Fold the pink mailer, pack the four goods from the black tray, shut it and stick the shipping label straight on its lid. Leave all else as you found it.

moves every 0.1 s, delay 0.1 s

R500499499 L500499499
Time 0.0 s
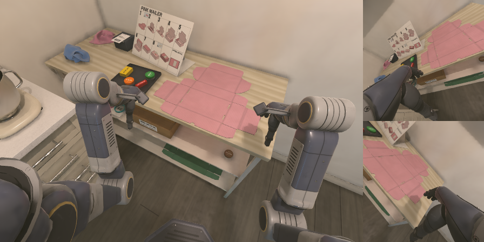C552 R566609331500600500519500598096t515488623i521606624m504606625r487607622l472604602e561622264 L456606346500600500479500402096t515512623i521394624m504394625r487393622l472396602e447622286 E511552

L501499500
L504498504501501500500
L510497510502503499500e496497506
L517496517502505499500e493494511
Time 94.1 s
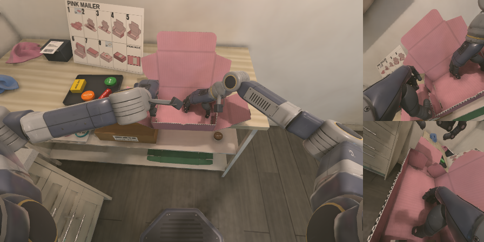C555 R513640363499600501406499535078t515499624i521593625m504592624r487594621l472595607e590588299 L474608350501597525499525403034t515487609i515420610m506456575r490460566l479461560e396575300 E500555

L505509501499482500500
L505509502499482501500
L505509502499482501500
L505510502499482500500
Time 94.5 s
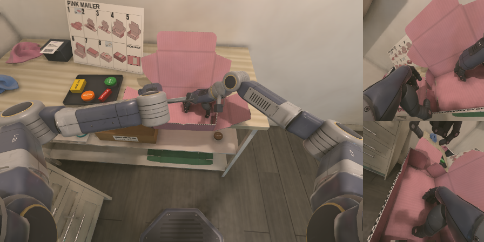C555 R513640363499600501406499535078t515499624i521593625m504592624r487594621l472595607e590588299 L475612350494597523525524406034t515487609i515420610m506456575r490460566l479461560e408579307 E500555

L505510502499482500500
L503507501499487500500
hold
L500501500
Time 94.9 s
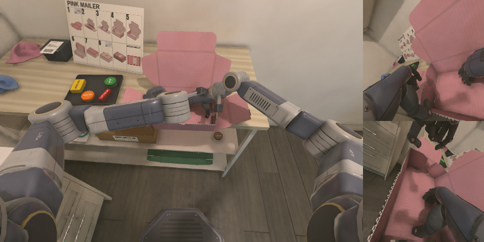C555 R513640363499600501406499535078t515500624i521593625m504592624r487594621l472595607e589588299 L477616351489597520547523415034t515487609i515420610m506456575r490460566l479461560e419583311 E500555

L500500500500500501500
Le501496502
L500500501500500500500
hold
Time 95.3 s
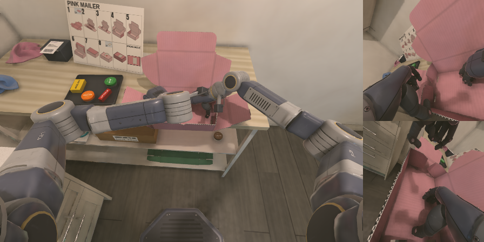C555 R513640363499600501406499535078t515500624i521593625m504592624r487594621l472595607e590588299 L477616351488597520548523415034t515487609i515420610m506456575r490460566l479461560e419582311 E500555

L500501500
hold
Lt500500501i500499501
Lt501506506i500491503m500498507r500500503
Lt501520510i501475504m499485526r499496521l501503507
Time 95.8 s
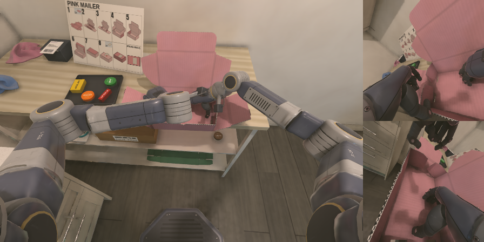C555 R513640363499600501406499535078t515500624i521593625m504592624r487594621l472595607e590588299 L477616351488597520548523415034t515487610i515419611m506456575r490460566l479461560e419582311 E500555

Lt501535506i503462499m498447539r496468545l498490533
Lt499542492i505463495m498424528r495428542l493452544
Lt497531489i505477494m499428507r498420520l489417519
Lt499516490i503488495r501443498l492424493
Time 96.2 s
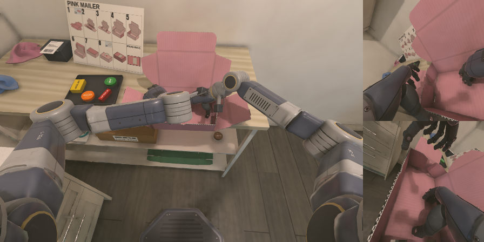C555 R513640363499600501406499535078t515500624i521593625m504592624r487594621l472595607e590588299 L477616351488597520548523415096t516524615i519378611m504397616r486415616l475438602e419582311 E500555

Ll496459482
Lt501503496r501487493l500487488
L500503500502500501500l500496495
L501512500506500504500
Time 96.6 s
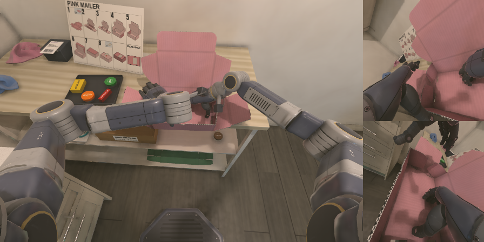C555 R513640363499600501406499535078t515500624i521593625m504592624r487594621l472595607e590588299 L477616351488597520548523416096t515536607i521371607m504370609r488373607l469377586e419582311 E500555

L502519500510500506500
L501518503509500505500
L500513507506500503500
L501508511502500501500
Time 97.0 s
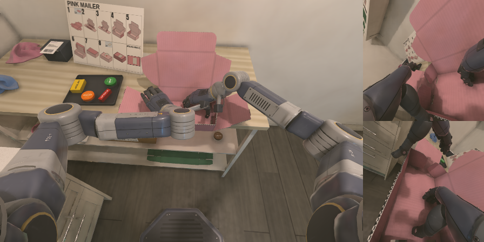C555 R513640363499600501406499535078t515500624i521593625m504592624r487594621l472595607e590588299 L477623352481593532546537419096t515537606i521371607m504370608r487369604l470377586e421585311 E500555

L501504513498500499500e500496502
L500505513494500496500
L499509510490500494500
L498511506488500493500
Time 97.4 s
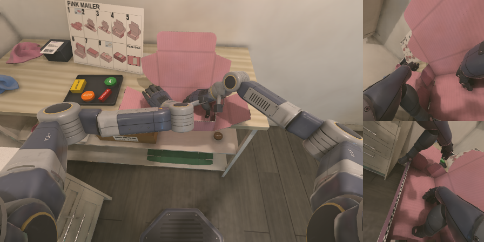C555 R513640363499600501406499535078t515500624i521593625m504592624r487594621l472595607e589588299 L477625357485595527547531417096t514537606i521371607m504370608r487369604l470377586e421584311 E500555

L498511504489500493500t501499501
L499507503494500496500
L499503502
Lt502499500
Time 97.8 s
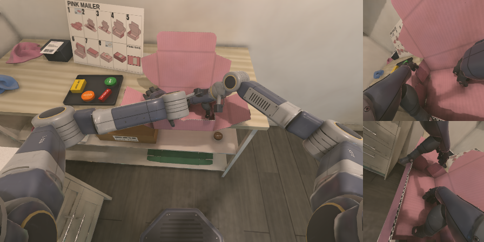C555 R513640363499600501406499535078t515500624i521593625m504592624r487594621l472595607e590588299 L477628358493599514548515414096t514536606i521371607m504370608r487369604l470377586e418586310 E500555

hold
Lt499499501i502504505m500504506r498504505
Lr499504505
Li502504505r499504505
Li500505504m500504505r500505505
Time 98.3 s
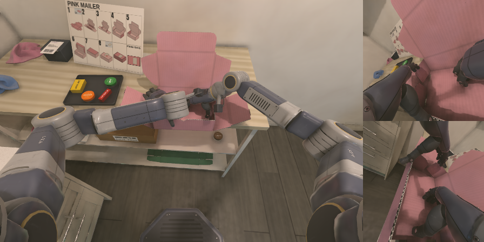C555 R513640363499600501406499535078t515500624i521593625m504592624r487594621l472595607e589588299 L477628358493599514548516414096t514536606i522374611m503372613r486372608l470377586e418586309 E500555

Li500505504m501505505r500506505
Li499505504m501505505r500507505
Li500505504m502505505r501508505
Li499505504m501508505r501508505
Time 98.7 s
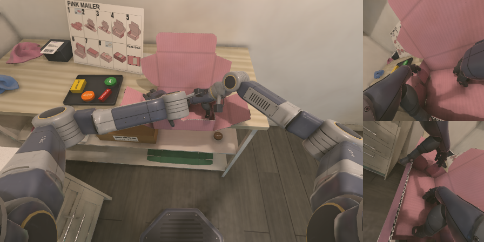C555 R513640363499600501406499535078t515500624i521593625m504592624r487594621l472595607e589588299 L477628358492599514549516414096t513536607i522379616m504377618r486379614l469377585e418586310 E500555

Li499505503m501509504r501508505
Li499505503m501506502r500509505
Li498506503m501501501r500508503
Li498505503m501497499
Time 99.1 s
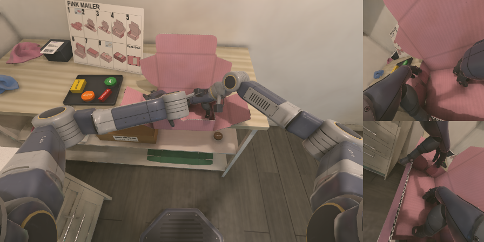C555 R513640363499600501406499535078t515500624i521593625m504592624r487594621l472595607e589588299 L477628358493599514548516414096t513536607i522385620m504383622r487389620l469376585e418586310 E500555

Lt501500500m501496499
L498502502499500500500i499503501m501506502
L498503502497500499500t500500499
L498504502497499499500
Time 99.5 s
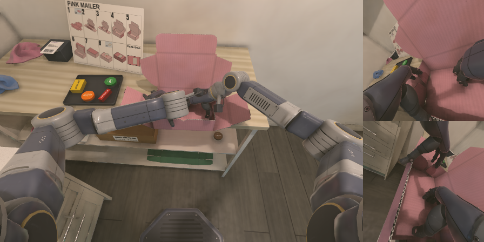C555 R513640363499600501406499535078t515500624i521593625m504592624r487594621l472595607e589588299 L477629358493599512548514414096t514536607i520391623m505383622r487393621l469376585e418586309 E500555

L499504502m500502501
Lt500499501m500499500
Lm501498499
Li500500501m501498499
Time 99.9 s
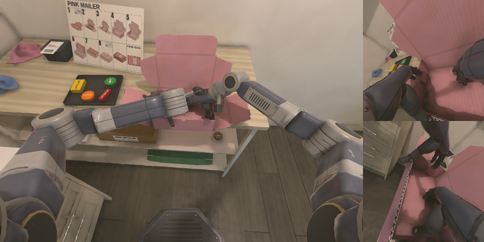C555 R513640363499600501406499535078t515500624i521593625m504592624r487594621l472595607e589588299 L477629358494599510549511414096t512537605i521392623m505386624r487393621l469376585e418586309 E500555

L498503502500500500500i499500500m501500500
L499504503497500499500t502499501m501502501
L499505503496499498500i499504501
L499504503498499499500
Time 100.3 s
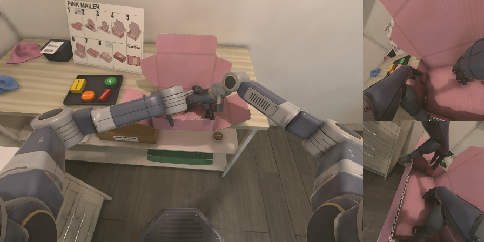C555 R513640363499600501406499535078t515500624i521593625m504592624r487594621l472595607e589588299 L477630358496600506549507413096t512537606i520395624m506385623r487393621l469376585e418587309 E500555

hold
hold
R502511498t500505501i500498500m500497501r500492500l500493502
R503509498t501516501i500492501m500494501
R503507499t501528499i500485500m500490500
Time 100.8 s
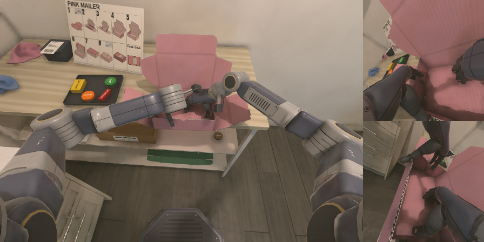C555 R513640363499600501406499535078t515500624i521593625m504593624r487593621l472593608e589588299 L477630358497600505549506413096t512537605i519400626m506386624r487393621l469376585e418587309 E500555

R502505499t502538496i500481500m500487500
R501504499t502536495i500482499m500488499r500498500l500499500
R500499498t502531491i500481497m500487498r500491500l500491500
R501482498t502519493i500478496m500485498r500485500l500485500
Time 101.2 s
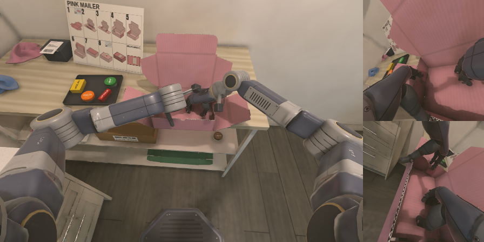C555 R513640363500600500406499535034t516532622i521581626m504581624r487586621l472588609e589588299 L477630357497600505549506413096t512537605i519400626m506386624r487393621l469376585e417587308 E500555

R500461499t501513495i500482496m500485498r500486500e506481507
R500449498t500506499m500489499e507474509 L500499497
R502449497t497475508i500509503m500502502e506476507
R513456496501500502500m500506503e512484497
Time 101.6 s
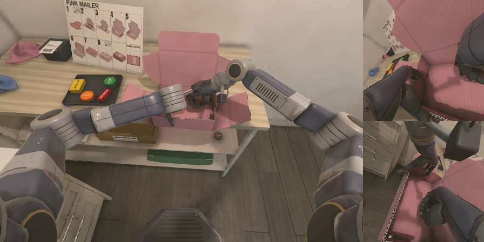C555 R514626362500600500406500535000t518549616i521559622m504564622r487571621l472573609e592581300 L477630357497600505549506413096t514537606i519400626m506386624r487393621l469376585e417587307 E500555

R528466494502499505500e520494485
R543481492502499507500e525507473
R551494491502498509500t500497501e524516465 Le499497501
R554500489503498509500e521519462
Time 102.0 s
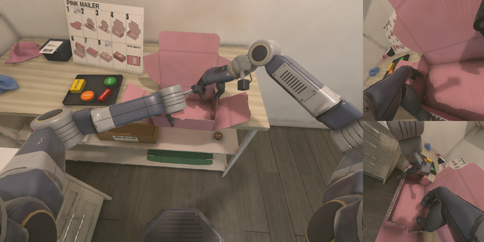C555 R525611360494600503406493534030t515525624i521569625m504570625r487570621l472573609e601578293 L477630357496600506549507413096t514536606i519400626m506386624r487393621l469376585e418587307 E500555

R554500488503498509500e516518463
R553500488503498509500e511516468
R552500490503498509500e508512473
R551504492502498509500e504510480
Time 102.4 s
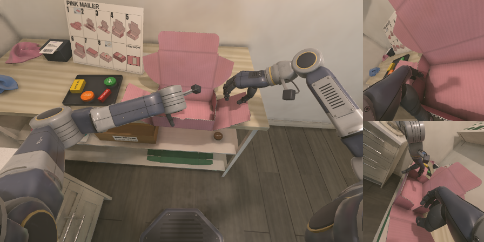C555 R548611355479598507407478531031t515523625i521570625m504570625r487570621l472573609e608586277 L477630357496600506549507413096t514536606i519400626m506386624r487393621l469376585e417586308 E500555

R549509493502497510500e501509487
R546515494503495511500e498508494
R541517495503494511500e496505502
R524511497502496507500e497501505
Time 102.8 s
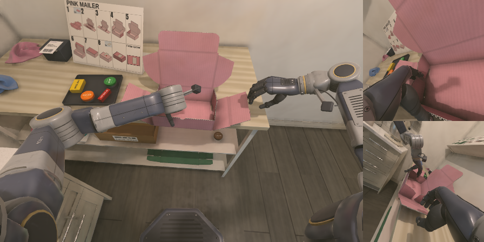C555 R569615353463593510411462525031t515523625i521570625m504570625r487570621l472573609e609590270 L477630357496600506549507413096t514536606i519400626m506386624r487393621l469376585e417586308 E500555

R507504498
hold
hold
hold
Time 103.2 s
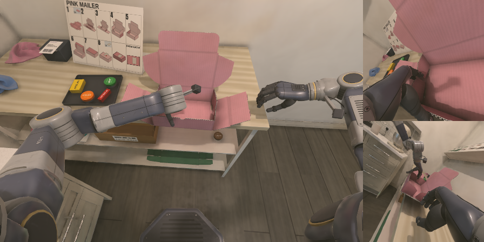C555 R575618352457590511413456521031t515523625i521570625m504570625r487570621l472573609e608591270 L477630357496600506549507413096t514536606i519400626m506386624r487393621l469376585e417586308 E500555

hold
R498499499
hold
hold
R499499499
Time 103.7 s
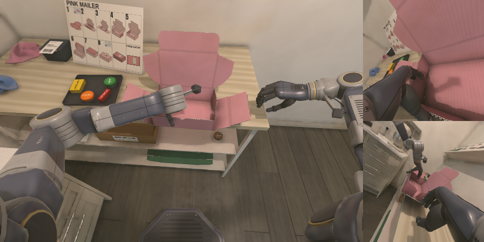C555 R575618352458590510413456521031t515523625i521570625m504570625r487570621l472573609e608591270 L477630357496600506549507413096t514536606i519400626m506386624r487393621l469376585e417586308 E500555

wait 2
L499496500506500503500
L499492500512500507500
L500489499514500508500
L500490499514500508500
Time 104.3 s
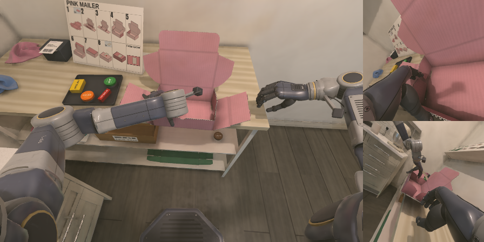C555 R575618352457590510413456521031t515523625i521570625m504570625r487570621l472573609e608591270 L477629358491599514549517414096t514536606i519400626m506386624r487393621l469376585e418585309 E500555

L499494499509500505500
hold
hold
hold
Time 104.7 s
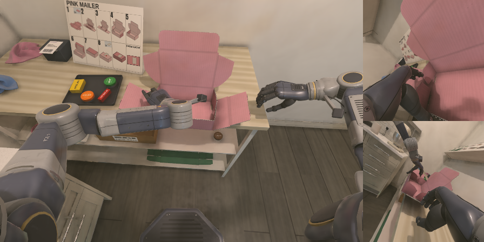C555 R575618352457590510413456521031t515523625i521570625m504570625r487570621l472573609e608591270 L476626358484595527547531417096t514536606i519400626m506386624r487393621l469376585e420585310 E500555

hold
hold
hold
L498499498
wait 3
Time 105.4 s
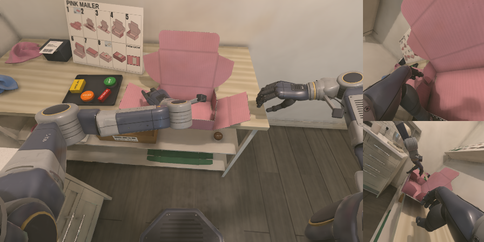C555 R575618352457590510413456521031t515523625i521570625m504570625r487570621l472573609e608591270 L476626358484595527547531417096t514536606i519400626m506386624r487393621l469376585e420585310 E500555

Li502494498m498489497r499487495
Li503494498r498486495
Li503494498m498490497r498486494
Li502494498m499493498r499491496
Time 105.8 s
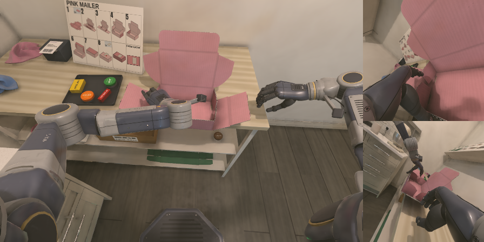C555 R575618352457590510413456521031t515523625i521570625m504570625r487570621l472573609e608591270 L476626358484595527547531417096t514536606i521398625m504377621r486381617l469376585e420585310 E500555

Li501494498m500494498r500494497
Li501494498
Li501494497
Li501494497
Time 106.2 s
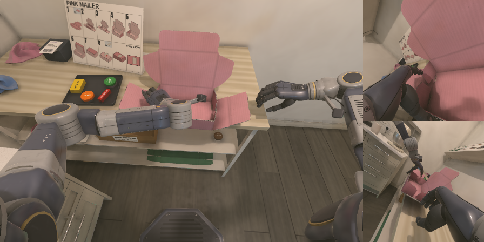C555 R575618352457590510413456521031t515523625i521570625m504570625r487570621l472573609e608591270 L476626358484595527547531417096t514536606i523391623m504370619r486374613l469376585e420585310 E500555

Li501494497
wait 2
Li499494497m500505502r500504502
Li500494497
Li500494497
Li500494497
Li500494497
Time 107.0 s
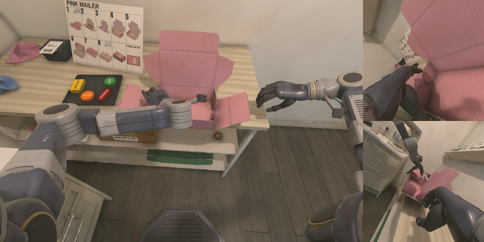C555 R575618352457590510413456521031t515523625i521570625m504570625r487570621l472573609e608591270 L476626358484595527547531417096t514536606i523385620m504375621r486378615l469376585e420585310 E500555

Li500494497
Li501495497
Li501495496
Li501494496
